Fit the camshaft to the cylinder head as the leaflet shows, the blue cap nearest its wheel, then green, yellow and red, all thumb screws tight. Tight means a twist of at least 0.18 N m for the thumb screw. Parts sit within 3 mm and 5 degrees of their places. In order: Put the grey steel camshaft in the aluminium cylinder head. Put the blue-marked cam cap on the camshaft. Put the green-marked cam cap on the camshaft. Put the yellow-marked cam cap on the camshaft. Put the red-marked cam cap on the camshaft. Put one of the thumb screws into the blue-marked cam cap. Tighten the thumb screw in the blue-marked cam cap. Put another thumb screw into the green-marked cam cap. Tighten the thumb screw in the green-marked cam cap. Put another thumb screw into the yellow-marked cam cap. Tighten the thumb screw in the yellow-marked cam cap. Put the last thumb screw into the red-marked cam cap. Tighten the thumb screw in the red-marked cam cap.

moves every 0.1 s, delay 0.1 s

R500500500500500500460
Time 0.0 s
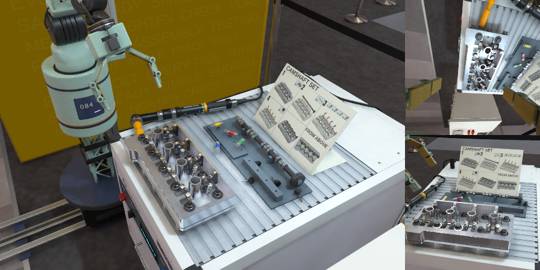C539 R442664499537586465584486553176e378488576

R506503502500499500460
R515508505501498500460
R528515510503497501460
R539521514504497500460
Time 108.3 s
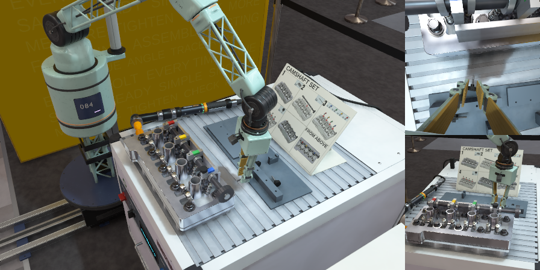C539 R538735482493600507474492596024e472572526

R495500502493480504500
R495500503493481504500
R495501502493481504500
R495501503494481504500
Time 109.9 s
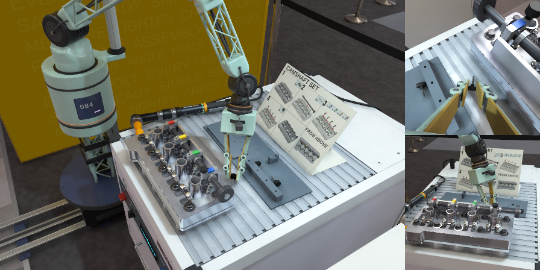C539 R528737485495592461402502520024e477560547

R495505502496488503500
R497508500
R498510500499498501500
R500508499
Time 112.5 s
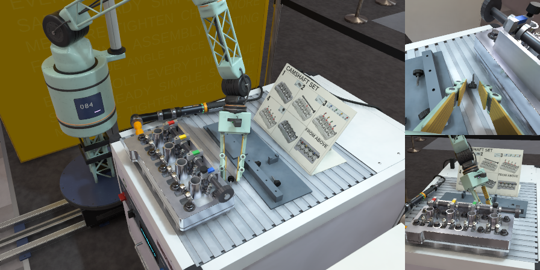C539 R527742488495584446400500509040e484564555

hold
hold
R500500500500500501460
hold
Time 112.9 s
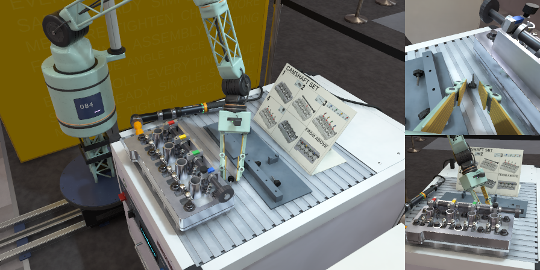C539 R527742489495582443400501510040e485565556

hold
hold
hold
hold
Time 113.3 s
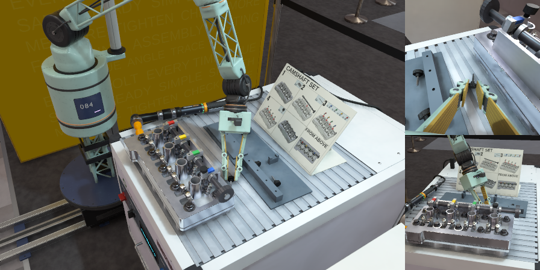C539 R527742489494582443400500510024e486566556

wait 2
R500489500
R499478500501498502500
R499471500504494506500
R500473499507490510500
R500477499508489512500
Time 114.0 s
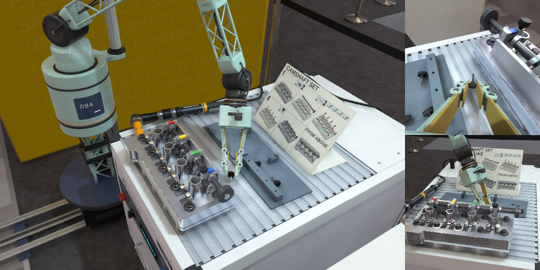C539 R527735489494583444400497505024e482560557

R500478499508488513500
R499481498508488513500
R499481498509487513500
R499481499508487512500
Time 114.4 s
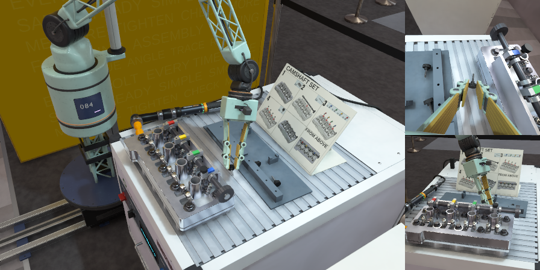C539 R527726489489587452403480487024e477554556

R499481499508488513500
R499481499508488513500
R498481499508488513500
R498481499508487513500
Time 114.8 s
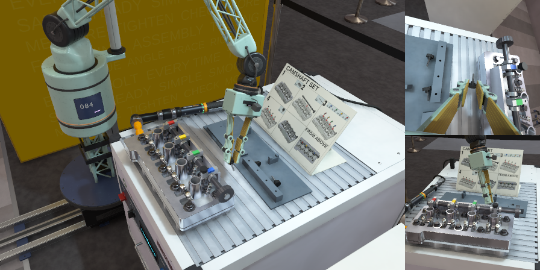C539 R526719488482589458411468469024e474551555

R498482498508487513500
R498482498508488513500
R497482499508488513500
R496482499507488513500
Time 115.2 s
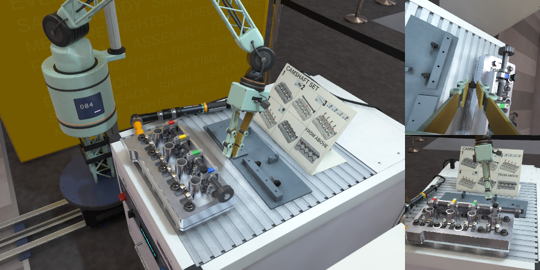C539 R525710488473590466427457447024e474550553

R496483499507487513500
R495482498507487513500
R495483498507488513500
R494484498507488513500
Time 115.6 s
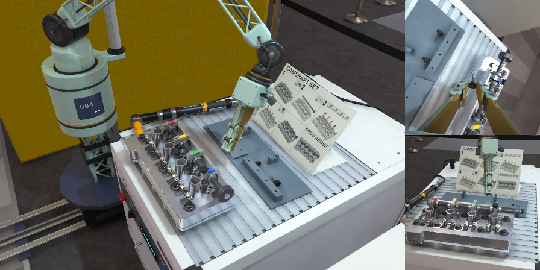C539 R524702487463588470446453430024e474551553

R493485498507487514500
R490485498507487514500
R490485498507488514500
R488487498507488514500
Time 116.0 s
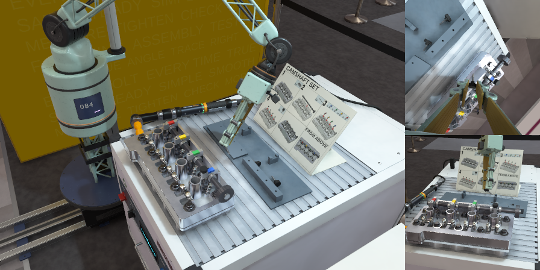C539 R521696487455585472466454418024e475553552

R488488497507487514500
R485491497507487513500
R484493497507488513500
R483496497507488513500
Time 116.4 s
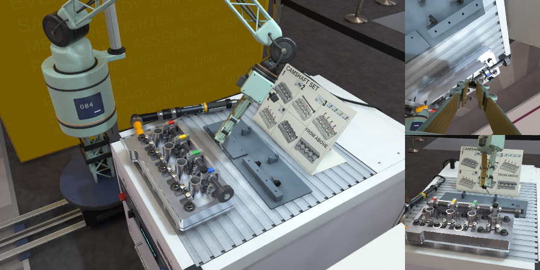C539 R516691486445578471492461408024e476555552

R482498497507487514500
R482500497507487514500
R482501497507487514500
R482501497507487513500
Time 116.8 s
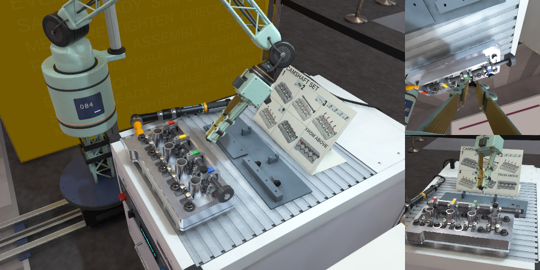C539 R508689485437571469516472405024e478557552

R481501497507487513500
R481501498507488513500
R481502497507488513500
R478503497507489512500
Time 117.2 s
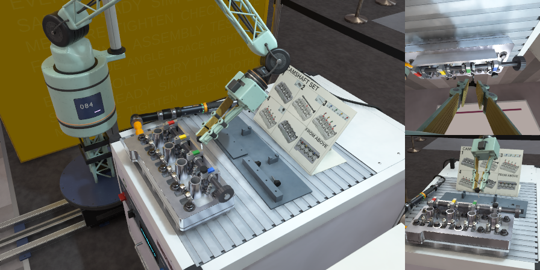C539 R501690483431563464537487408024e479558552

R477504496505491509500
R483508497503495505500
R492511499
R498509500
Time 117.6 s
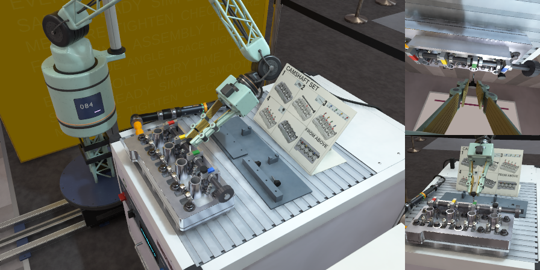C539 R493691482429557459549499413024e479558552

hold
hold
hold
R501503500
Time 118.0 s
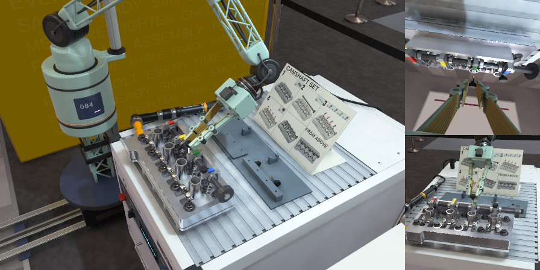C539 R492694482428557459549500413024e480560551

R501505500
R501506500
R500505500500499500500
hold
